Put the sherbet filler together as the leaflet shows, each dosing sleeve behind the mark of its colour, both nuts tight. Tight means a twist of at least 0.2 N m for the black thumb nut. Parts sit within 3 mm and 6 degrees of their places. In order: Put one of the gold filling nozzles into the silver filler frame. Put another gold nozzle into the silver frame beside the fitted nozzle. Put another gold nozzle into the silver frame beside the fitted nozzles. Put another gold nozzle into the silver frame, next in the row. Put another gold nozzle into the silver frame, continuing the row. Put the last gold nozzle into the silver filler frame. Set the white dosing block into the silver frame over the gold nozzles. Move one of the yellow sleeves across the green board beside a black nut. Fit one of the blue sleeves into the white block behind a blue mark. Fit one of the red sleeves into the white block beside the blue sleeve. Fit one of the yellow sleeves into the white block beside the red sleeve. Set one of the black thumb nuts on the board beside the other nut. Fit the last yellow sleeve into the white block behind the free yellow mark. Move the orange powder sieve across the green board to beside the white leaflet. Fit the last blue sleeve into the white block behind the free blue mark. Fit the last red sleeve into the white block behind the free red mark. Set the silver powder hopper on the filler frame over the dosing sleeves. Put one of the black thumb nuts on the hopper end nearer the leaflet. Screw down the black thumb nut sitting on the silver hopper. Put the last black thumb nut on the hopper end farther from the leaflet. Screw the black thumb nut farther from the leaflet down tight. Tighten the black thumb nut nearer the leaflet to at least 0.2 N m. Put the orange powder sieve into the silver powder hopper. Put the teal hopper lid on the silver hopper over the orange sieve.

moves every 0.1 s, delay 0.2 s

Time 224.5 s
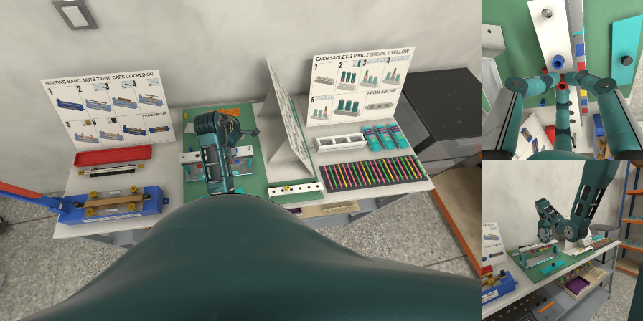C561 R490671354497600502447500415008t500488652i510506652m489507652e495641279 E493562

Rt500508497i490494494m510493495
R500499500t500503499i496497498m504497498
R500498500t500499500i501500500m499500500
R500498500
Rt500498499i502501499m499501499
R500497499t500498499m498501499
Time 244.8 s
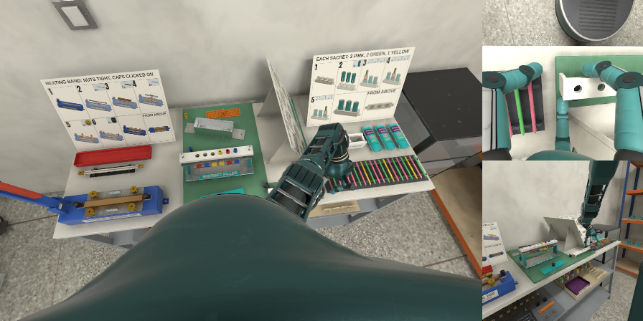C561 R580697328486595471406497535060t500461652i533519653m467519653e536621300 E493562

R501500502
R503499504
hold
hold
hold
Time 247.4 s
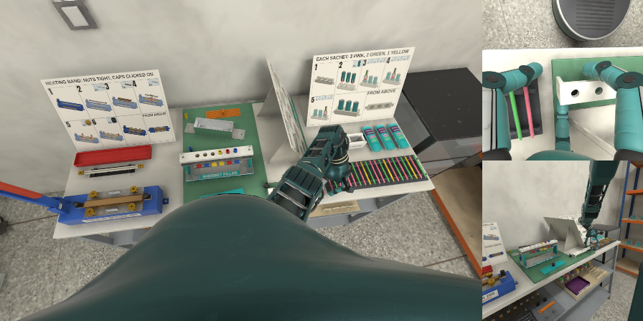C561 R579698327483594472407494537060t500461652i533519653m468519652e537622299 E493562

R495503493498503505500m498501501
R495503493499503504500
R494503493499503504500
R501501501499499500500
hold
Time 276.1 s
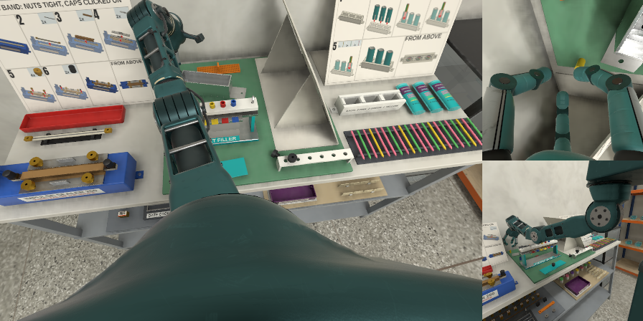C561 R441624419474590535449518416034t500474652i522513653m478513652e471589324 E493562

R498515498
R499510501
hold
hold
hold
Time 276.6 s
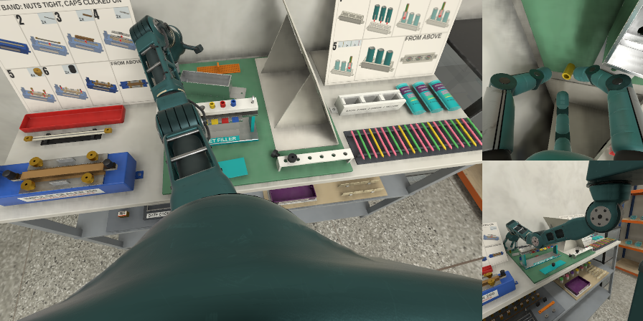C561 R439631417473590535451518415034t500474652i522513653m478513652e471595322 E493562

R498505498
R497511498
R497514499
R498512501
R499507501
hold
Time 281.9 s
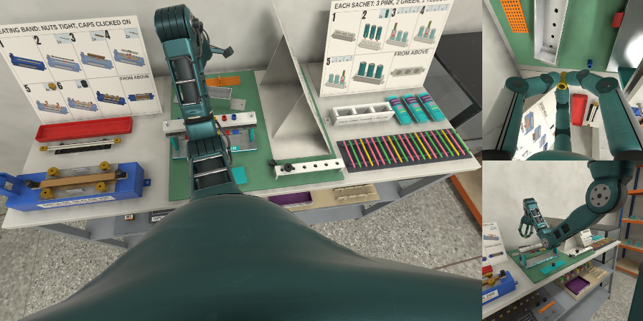C561 R464617385476595518458507409009t500488652i511506652m488507652e483612315 E493562

R500490500i489492493m511492494
Ri489492493m510492494
Ri489492493m510492494
Ri489492493m510492494
Ri489492493m510492494
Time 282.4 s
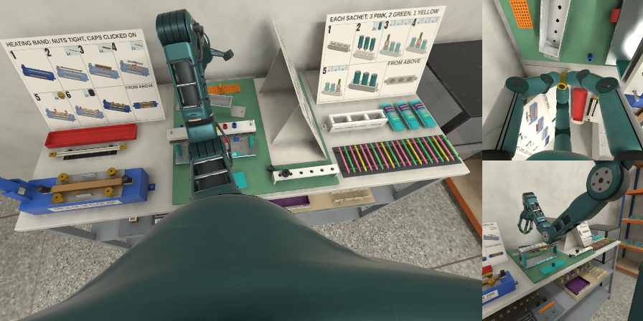C561 R464619385476595518458507409009t500488652i511506652m488507652e483613315 E493562

Ri489492493m510492494
R503501494500499500500i489492493m510492494
R506503486500498499500i489492493m510492494
R510507476500496498500i489492493m510492493
R512509466500494497500i489492493m510492493
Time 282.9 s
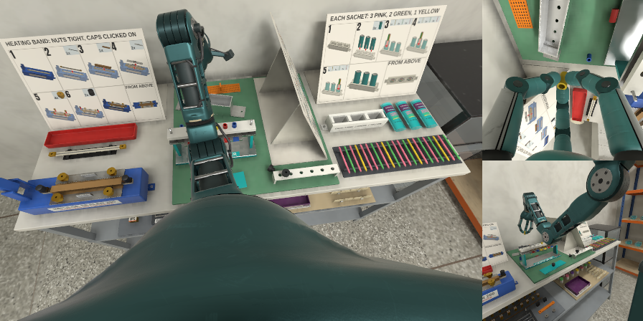C561 R465619383476595518459507409009t500488652i511506652m488507652e484614314 E493562

R515511458500493497500i489492493m510492494
R516512456500493497500i489492493m510492494
R516513458500494497500i489491493m510492494
R514513462499494497500i489491493m510492494
R511512469499495498500i489491493m510492494
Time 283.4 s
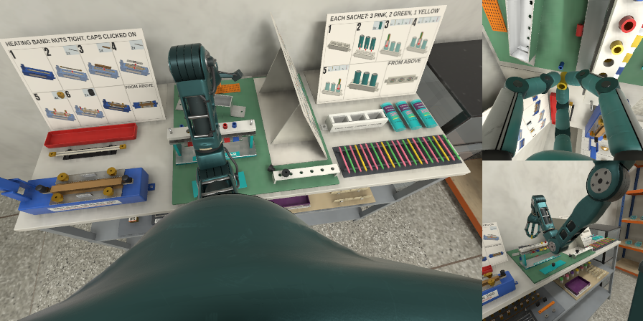C561 R472624365478596517469510405009t500488652i511506652m488507651e487625305 E493562

R508510478499496498500i490491493m510492494
R505506487i490491493m510492494
Ri490491493m510492494
Ri490491493m510492494
Rt500510494i490491493m510492494
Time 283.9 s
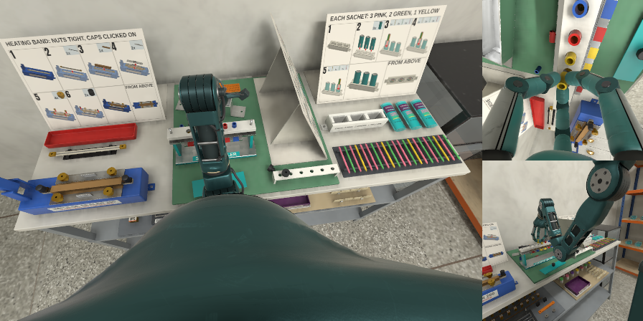C561 R477629353480597516475511404009t500488652i511506652m488507651e491632296 E493562

Ri490491493m510492494
R500501499i490491493m510492494
R500504499i490491493m510492494
R500506499t500510495i490491493m510492494
R500506499i490491493m510492494
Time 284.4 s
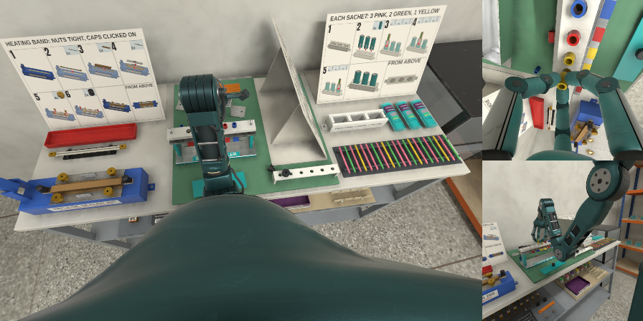C561 R477629352480597515475510404009t500488651i511506651m488507651e491633295 E493562

R500505499i490491493m510492494
R499505500i490491493m510492494
R499504500i490491493m510491494
Ri490491494m510491494
R500500500i490491494m510491494
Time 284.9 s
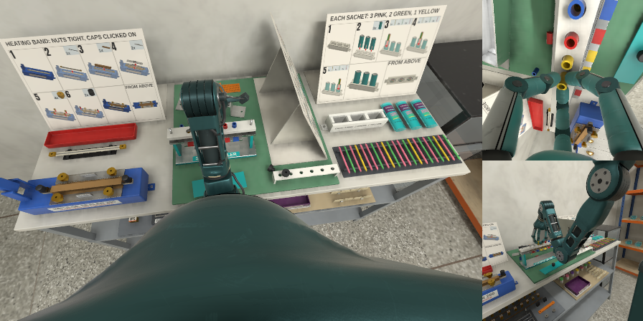C561 R477632352480597516475510404009t500488651i511506651m488507651e491634293 E493562

Ri490491494m510491494
Ri490491494m510491494
Ri490491493m510491494
Ri490491493m510491494
Ri490491493m509491494
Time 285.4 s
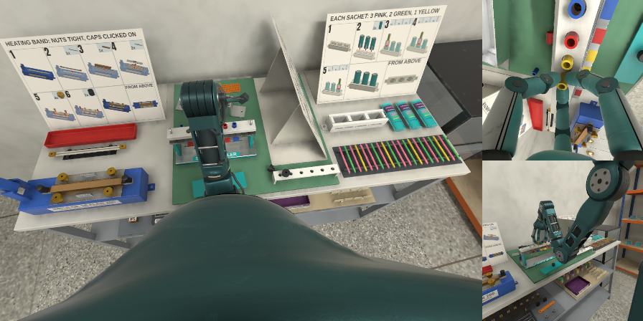C561 R477632352480597515475510404009t500488651i511506652m488507651e491634293 E493562

R501499500t500505497i495495497m505495497
Rt500501500i500500501m501500500
R500498500t500499500i501501500m499500500
R500498500t500498500i501501500m499501500
Rt500498499i502501499m498501499
R500499501t500497500i502501500m498501500
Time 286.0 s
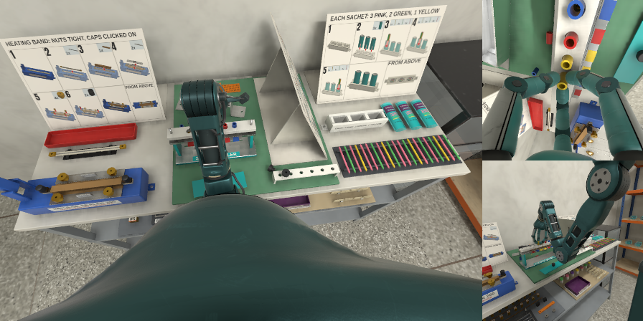C561 R477631352480597515475510404011t500487652i512507653m487507652e491634293 E493562

R500494501t500497500i503502500m497502500
R500487500t500497500i503502500
R500486500t500497500i503502500
R500492500t500497501m498501501
hold
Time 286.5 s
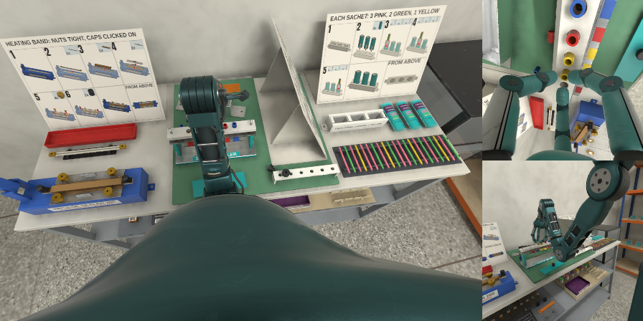C561 R477629352480597515475510404019t500483652i515509652m484509652e491632296 E493562

hold
R500496510
R500493522500501499500t500498500i502501501m498501500
R502493537501502498500
R504496546501503497500
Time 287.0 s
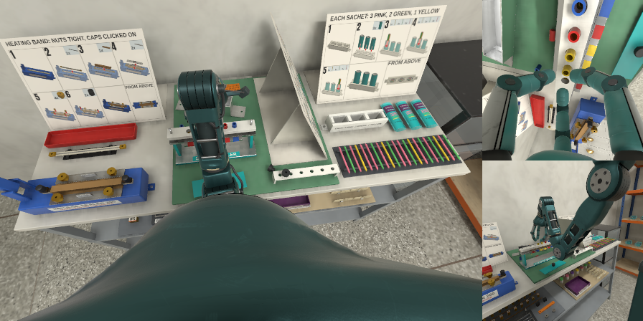C561 R477626354481597515475510404023t500480652i517510652m483510653e491631298 E493562

R505500552501504497500
R505503553502504497500
R504505553502504497500
R503504552502504497500
R504504553502504497500
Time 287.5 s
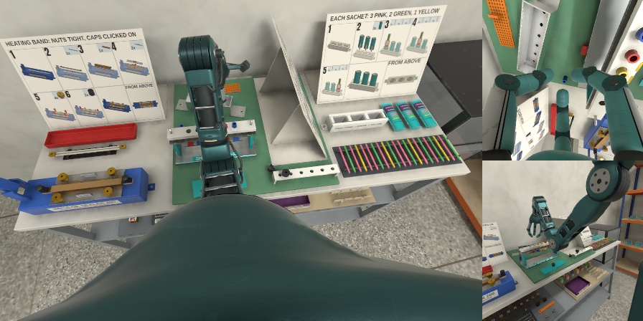C561 R478625376486598517471512405027t500478652i519511653m481511653e490622309 E493562

R505505553503504497500
R506506552503504497500
R505505550503503497500
R505504547503503497500
R504504542504503498500
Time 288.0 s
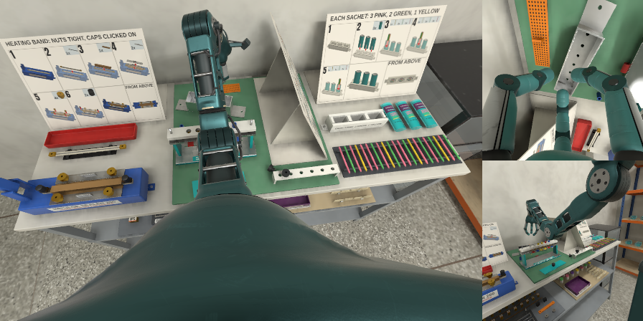C561 R481628403492598519466515407027t500478652i519511653m481511653e489608320 E493562

R503504533
R502502524503501499500
R502500513
R500500505
hold
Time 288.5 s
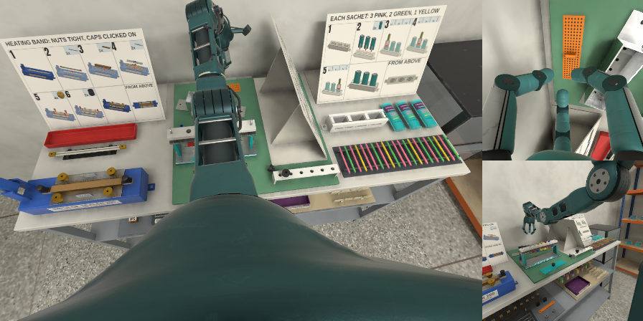C561 R482630422496597522463519409027t500478652i519511653m481511653e489588329 E493562

hold
R500501500
R500505500e500506500
R500511500e500513500
R500519500e500521500
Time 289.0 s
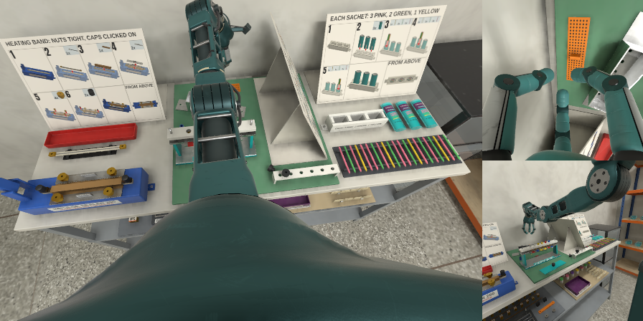C561 R482630424496597524463521410027t500478652i519511653m481511653e488587330 E493562

R500525500e500525500
R500530500e500527499
R500530500e500526499
R500527500e500524499
R500522500e500522500
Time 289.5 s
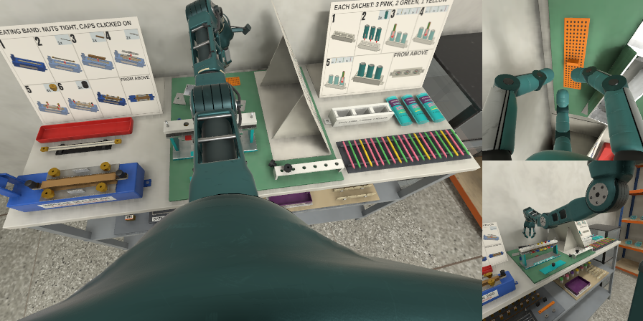C561 R482630424496597524463521410027t500478652i519511653m481511653e489588330 E493562

R500521500e500522500
R500519500e500522500
R500514500e500519501
hold
hold
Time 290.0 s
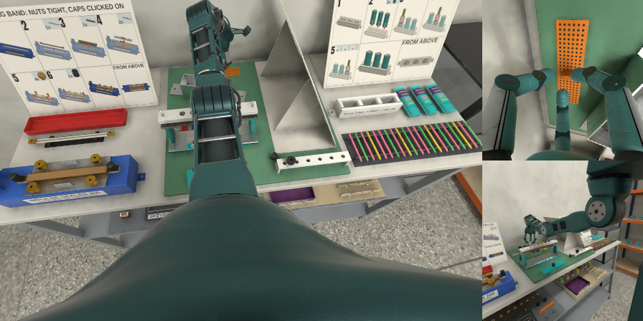C561 R482631424496597524463521410027t500478652i519511653m481511653e489588330 E493562

hold
hold
hold
R498507499500501500500
R497512499
